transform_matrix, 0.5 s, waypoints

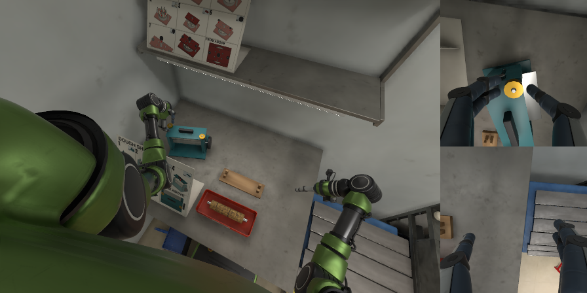R 518 -239 1003, 17 0 -98, 17 -98 3, 126, tips 0 -75 146, 12 74 147, -12 74 147. L 556 565 1021, 0 0 -100, 100 3 0, 42, tips 0 30 145, 12 -29 147, -12 -29 146. Base. Head 26 57. Camera 97 32 1808, 49 23 -84, 44 -90 0
right matrix: 0.970 0.171 0.175 0.518 0.174 -0.985 0.000 -0.239 0.172 0.030 -0.985 1.003; gripper: 0.126; thumb: 0.000 -0.075 0.146; index: 0.012 0.074 0.147; middle: -0.012 0.074 0.147
left matrix: -0.029 1.000 -0.002 0.556 1.000 0.029 -0.005 0.565 -0.005 -0.002 -1.000 1.021; gripper: 0.042; thumb: 0.000 0.030 0.145; index: 0.012 -0.029 0.147; middle: -0.012 -0.029 0.146
base: 0.000 0.000 0.000
head: 0.451 0.999

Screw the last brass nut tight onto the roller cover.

right matrix: 0.970 0.171 0.175 0.518 0.174 -0.985 0.001 -0.239 0.172 0.030 -0.985 1.003
left matrix: -0.432 0.902 0.002 0.557 0.902 0.432 0.003 0.566 0.001 0.003 -1.000 1.021; thumb: 0.000 0.031 0.145
head: 0.448 0.999
